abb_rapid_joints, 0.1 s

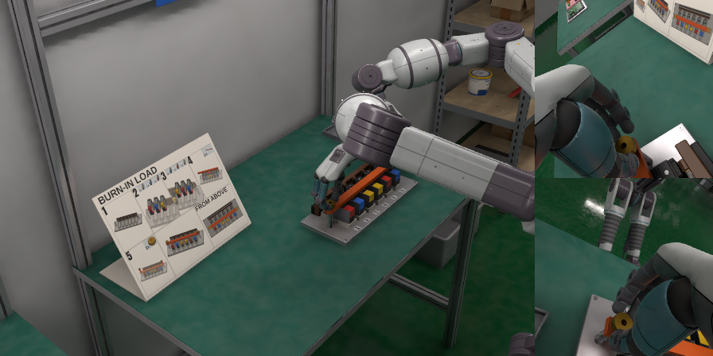R joints 134 62 -110 99 129 -96 -114, 595 -353 109, 0 1 -100, -85 52 0, 21, tips 21 37 154, 34 77 155, 9 78 155. L joints 141 10 -117 97 89 -97 149, 711 -33 112, 1 -1 -100, -38 -92 0, 25, tips 21 -35 153, 33 -81 154, 9 -79 154. Torso joints 400. Base. Camera 289 1453 1176, 32 -78 -54, -93 -36 -3
T_ROB_R: MoveAbsJ [133.7,62.2,-110.4,99.1,129.0,-95.9,-114.1], vmax, fine, tool0;
T_ROB_R: g_MoveTo 20.6;
T_ROB_R: Set_thumb [20.7,36.5,153.9];
T_ROB_R: Set_index [33.6,77.5,155.4];
T_ROB_R: Set_middle [9.4,77.5,155.1];
T_ROB_L: MoveAbsJ [141.0,9.9,-117.2,97.5,89.2,-96.5,149.3], vmax, fine, tool0;
T_ROB_L: g_MoveTo 24.7;
T_ROB_L: Set_thumb [21.5,-35.2,153.0];
T_ROB_L: Set_index [33.5,-81.1,154.2];
T_ROB_L: Set_middle [9.2,-79.4,154.3];
Set_torso [400.4];
Set_base [0.0,0.0,0.0];

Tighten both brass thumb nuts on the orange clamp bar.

T_ROB_R: MoveAbsJ [133.7,62.2,-110.5,99.1,128.9,-96.0,-113.9], vmax, fine, tool0;
T_ROB_R: g_MoveTo 3.6;
T_ROB_R: Set_thumb [23.3,52.6,149.3];
T_ROB_R: Set_index [32.6,70.4,152.8];
T_ROB_R: Set_middle [8.3,71.7,152.0];
T_ROB_L: MoveAbsJ [140.8,9.5,-117.3,97.0,89.6,-97.0,149.2], vmax, fine, tool0;
T_ROB_L: g_MoveTo 25.5;
T_ROB_L: Set_thumb [21.5,-29.9,152.9];
T_ROB_L: Set_index [33.4,-76.2,154.2];
T_ROB_L: Set_middle [9.2,-77.7,154.4];
Set_base [-0.1,-0.1,0.0];
